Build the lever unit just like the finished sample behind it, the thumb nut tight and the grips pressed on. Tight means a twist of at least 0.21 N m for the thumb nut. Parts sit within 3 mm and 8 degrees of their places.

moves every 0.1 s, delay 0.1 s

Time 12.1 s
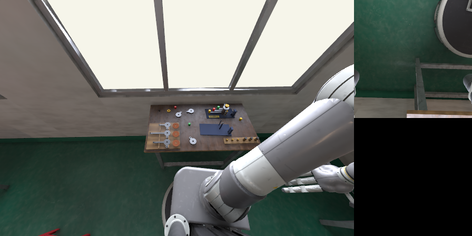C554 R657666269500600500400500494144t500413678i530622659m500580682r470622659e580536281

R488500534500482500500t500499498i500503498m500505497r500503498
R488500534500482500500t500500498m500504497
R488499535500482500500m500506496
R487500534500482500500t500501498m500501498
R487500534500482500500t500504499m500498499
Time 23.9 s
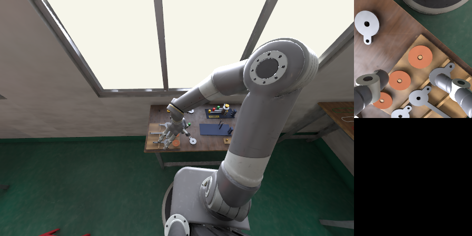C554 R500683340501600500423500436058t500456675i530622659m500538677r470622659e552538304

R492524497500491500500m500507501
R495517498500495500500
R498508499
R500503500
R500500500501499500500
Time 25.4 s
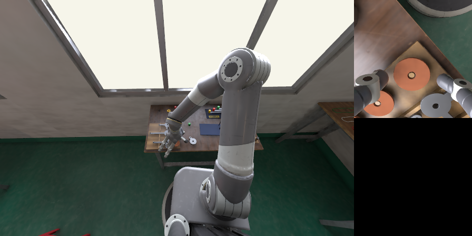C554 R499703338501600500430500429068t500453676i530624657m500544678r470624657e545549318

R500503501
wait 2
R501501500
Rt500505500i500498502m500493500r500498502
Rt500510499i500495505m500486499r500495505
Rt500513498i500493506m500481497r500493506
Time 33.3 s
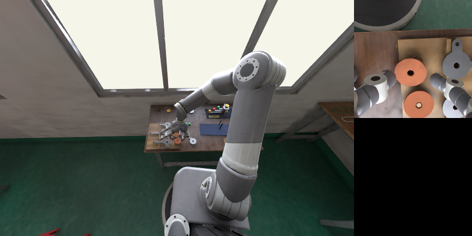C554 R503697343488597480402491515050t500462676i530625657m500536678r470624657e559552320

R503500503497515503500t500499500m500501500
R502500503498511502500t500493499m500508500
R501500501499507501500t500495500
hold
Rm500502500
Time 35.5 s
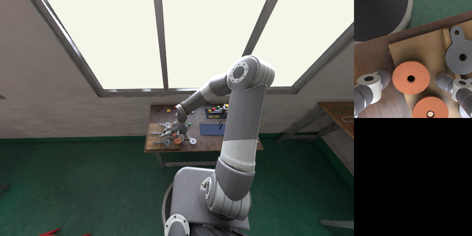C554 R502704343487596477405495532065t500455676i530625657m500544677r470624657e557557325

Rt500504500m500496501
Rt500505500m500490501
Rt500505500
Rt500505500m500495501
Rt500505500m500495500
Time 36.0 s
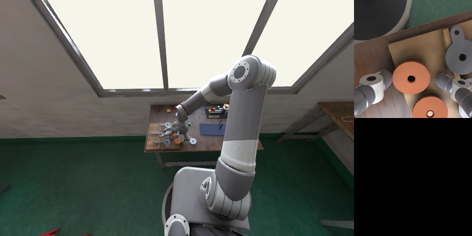C554 R502704343486596477405494531060t500460676i530625657m500542678r470624657e557556325

hold
hold
hold
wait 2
Rt500502499m500498500
Rt500506498i500498502m500492499r500497502
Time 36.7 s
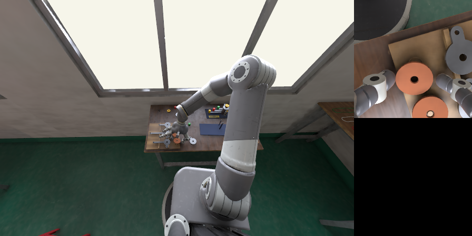C554 R502704343486596477405494531056t500463676i530625657m500543678r470624657e557556325

Rt500510498i500494505m500485498r500493506
Rt500511497i500491508m500480497r500492506
Rt500509498i500492507r500492506
Rt500509498i500492506m500481497r500492506
Ri500492506r500492505
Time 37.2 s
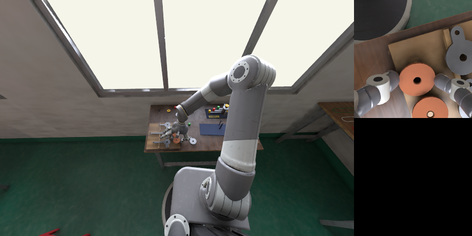C554 R502704343487596477405494531047t500469674i530616664m500540677r470616663e557556325

R502503498499500498500t500509498i500494504r500492505
Rr500492505
Rr500492505
hold
Rt500507499i500503498m500486498r500494504
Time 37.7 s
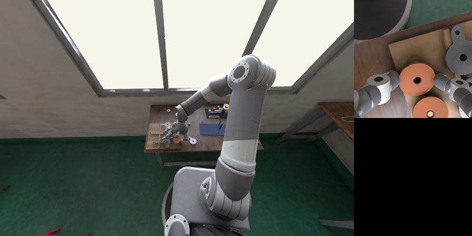C554 R502704343487597478405494531046t500470675i530604673m500539677r470614665e557556324

Rt500502500i500502499m500495500r500499501
Rt500499500i500501499m500501500r500501500
Rt500498500m500502500
R501504499t500496500m500503500
Rt500495500m500504501r500500499
Rt500489500i500509494m500506501r500503497
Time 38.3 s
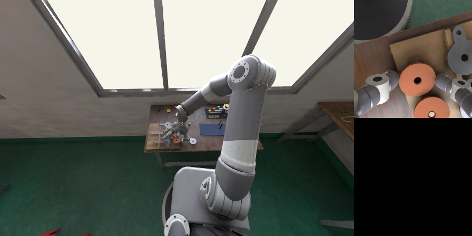C554 R502704343487597477405494531051t500467675i530605672m500541677r470617664e557556325

Rt500490501i500515490m500508502r500506495
Ri500514490m500509502r500508494
Ri500511491m500510502r500505496
Rt500498500i500507494m500511502
Rt500498500m500512502
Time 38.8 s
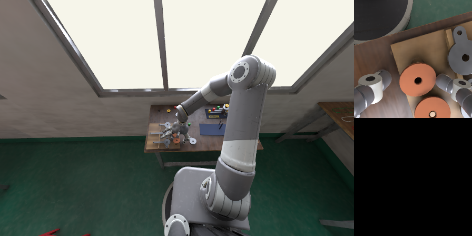C554 R503704343487596477405495531063t500457676i530620661m500543677r470624657e557556325

Ri500505496m500512503
Rm500513503
Ri500502498m500514503
Rm500514502
Rm500514502
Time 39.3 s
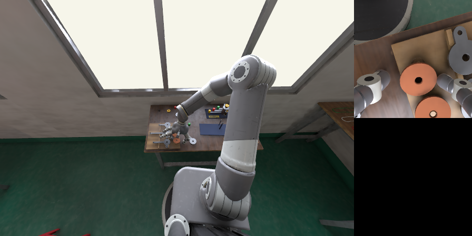C554 R503704343487596477405495532066t500456676i530624657m500545678r470624657e557556325

R498502500m500514502
R499499500m500514502
R499493500
R500487501m500503500
R501481502500502499500m500491499
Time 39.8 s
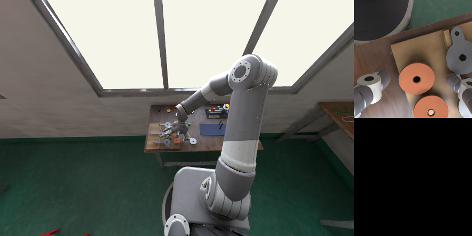C554 R503701343488597477405496531080t500456676i530624657m500559680r470624657e557554322

R500480504501505499500m500486498
R499485508501511499500m500486499
R498492510502515499500m500492499
R498496511502517498500
R497497510502517498500
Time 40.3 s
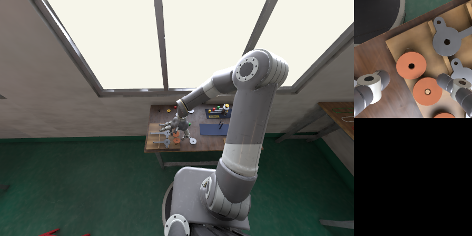C554 R502694347486597482414497551064t500455676i530624657m500543678r470624657e555549317

R497497510503517498500
R498497510503518498500
R498497511502518498500
R497497511502517498500
R497498511502517497500
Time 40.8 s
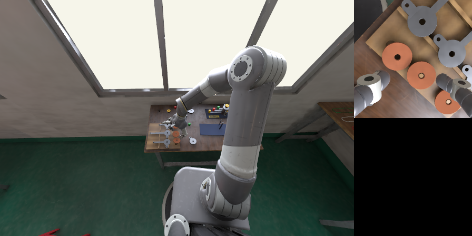C554 R500692354486599491436497577064t500455676i530624657m500543678r470624657e549545314

R497497511502517497500
R498498511501517497500
R498499510501517498500
R498499510501517498500
R498499509501517497500
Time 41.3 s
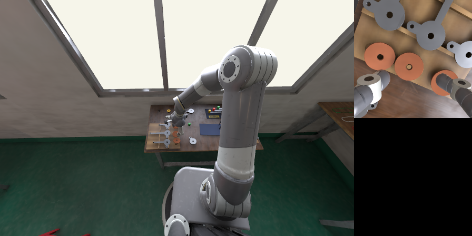C554 R499691360489599497465499594064t500455676i530624657m500543678r470624657e542544313

R498500509501518498500
R499500509501518498500
R500501509501517498500
R498501509501517498500
R498502508500517498500
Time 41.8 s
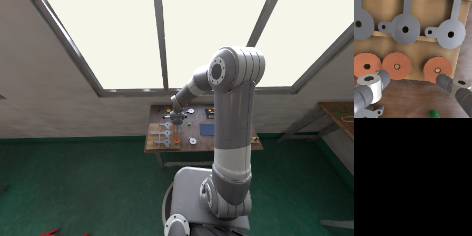C554 R499692365493600502499498600064t500455676i530624657m500543678r470624657e534544312

R499502508500517498500
R500502508501517498500
R500502508501517498500
R499503509500518498500
R500503509500518498500
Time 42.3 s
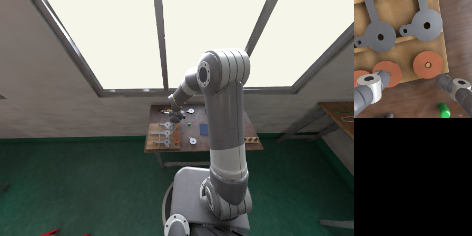C554 R498693370497600503533498594064t500455676i530624657m500543678r470624657e527546313

R500503508500517499500
R499502508500517499500t500499500
R500503508500517498500
R500503508500517498500
R500502507500516499500
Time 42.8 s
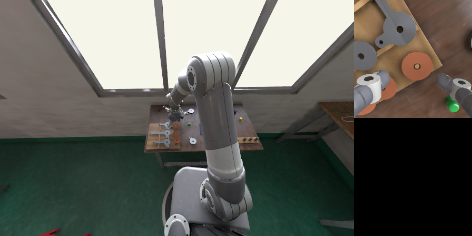C554 R499695374501600503563497578065t500455676i530624657m500543678r470624657e521549314

R500501506500513499500
R500502504499509499500
R499501502500505500500
R500500501500502500500
hold
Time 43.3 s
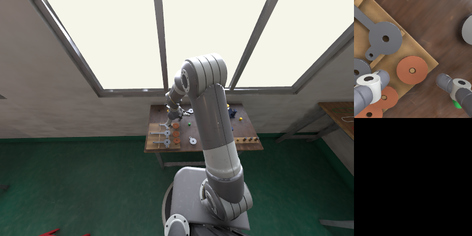C554 R498695376502600502574497567065t500455676i530624657m500543678r470624657e518550315

hold
hold
R500501500
R500503500
R501506500500500501500e505503505
R501508499
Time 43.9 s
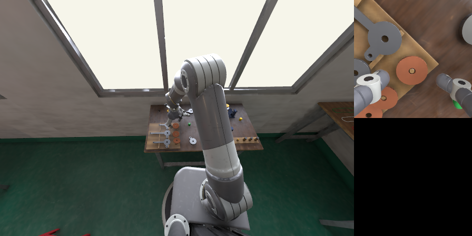C554 R498697377502600502574497568065t500455676i530624657m500543678r470624657e519551316

R501510499499500501500
R500511499
R501511500499500501500
R501509500
R500506500499500501500
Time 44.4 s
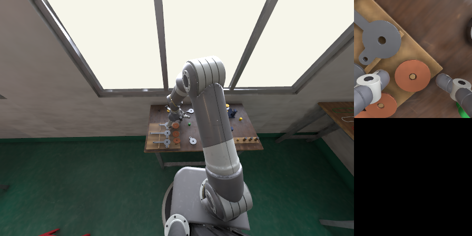C554 R499702376501600500574499567065t500455676i530624657m500543678r470624657e519554320

R499503500
R500501500
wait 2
Rt500505500m500495500
hold
Rt500505500m500495500
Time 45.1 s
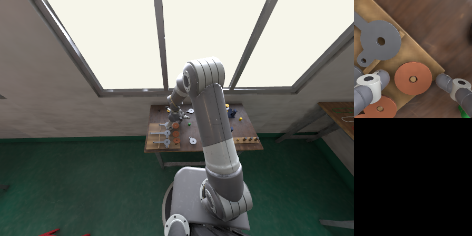C554 R499703376500600500574500568061t500456676i530624657m500541678r470624657e520555321

Rt500505500m500495500
Rt500505500m500495500
Ri500499501m500495499r500499501
Rt500508499i500495505m500489498r500496504
Rt500511497i500493506m500483495r500493506
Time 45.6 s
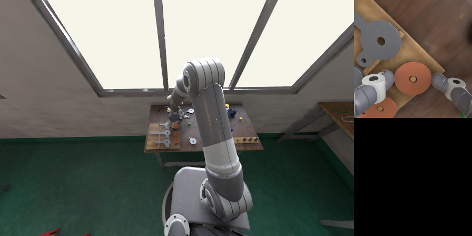C554 R499703376500600500574500568049t500462676i530623658m500535678r470623658e520555321

Rt500511497i500492506m500483496r500492506
Rt500512497i500491507m500483496r500492506
Ri500494504m500484497r500492506
Rt500511498i500497502r500492505
Rt500510498m500485497r500492505
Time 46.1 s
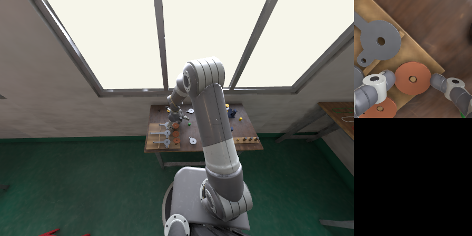C554 R499703376500600500574500568047t500463676i530606671m500534678r470611668e520555321

Rt500509498i500502499m500487497r500492505
R501499500t500507499m500489498r500492505
R501497500m500490498r500492505
R500496500t500506499m500491498r500493504
R500496500
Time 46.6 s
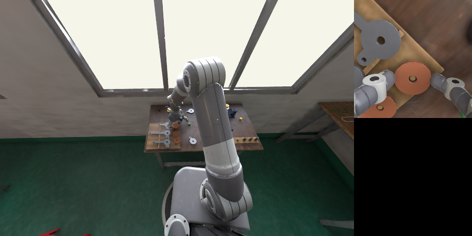C554 R499702376500600500574500567048t500463676i530608670m500534678r470599675e520554320

R500496500t500505499m500492498r500499500
R500496500i500501499
R500497500i500502499r500502499
R500498500t500506499
Ri500498501m500490498r500499500
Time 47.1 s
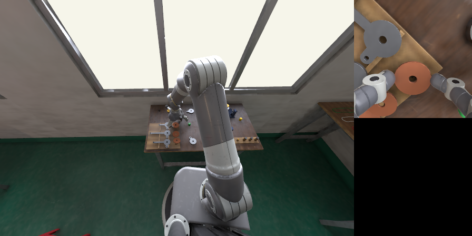C554 R499700376500600500574500568048t500463676i530610669m500535678r470599675e520553319

Rt500507499i500498501
Ri500497502r500497501
Ri500496502r500498501
R501497500
R501492500t500505499i500498501m500492499r500501500
R502484500i500498501m500493499r500503499
R504474500i500499500r500504498
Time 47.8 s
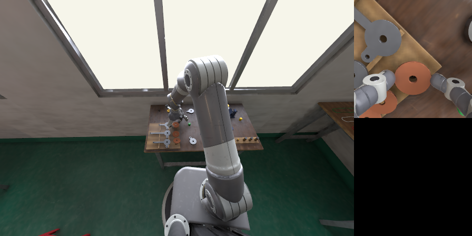C554 R499698376500600500574500567048t500463676i530604672m500535678r470596676e521551317

R511468499500501500500t500504499i500500499m500494498r500505497
R522466498500502500500m500494499r500506497
R533471497500504500500t500503499i500504498r500506497
R540480496499505500500t500505499i500503499m500491498
R544487495499505500500t500506499i500498501m500489498r500498501
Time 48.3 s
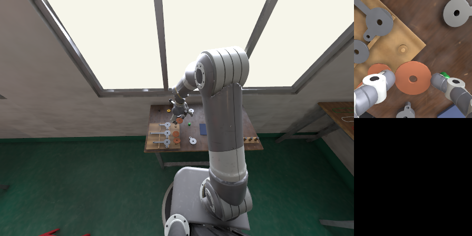C554 R510682375500600501577500564049t500463676i530605671m500535678r470604672e530541307

R546490495499506500500t500507498i500494503r500495502
R547491496500506500500i500494503r500494503
R547491495500506500500t500506499i500494503m500491498r500494503
R547492495500506500500m500492498
R547494496499505499500i500498501r500499501
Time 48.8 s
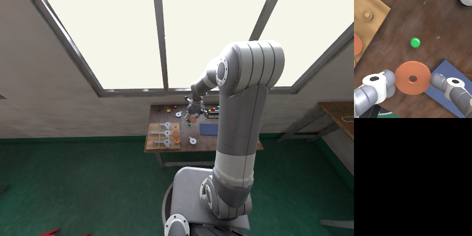C554 R536676372499600500583501555048t500463676i530598675m500534678r470598675e540537302

R547496497499505499500r500501500
R547497498500505500500i500501499r500502499
R547498497500504500500i500502499
R548499498500504499500
R548501499500504499500
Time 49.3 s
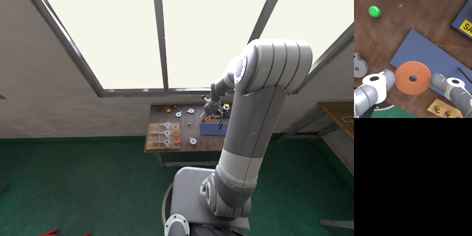C554 R562674371499600500588501548048t500463676i530598674m500534678r470599675e549537301

R548502498500504500500
R545503498500504500500
R539504499500503499500
R527507499500502499500
R513509499
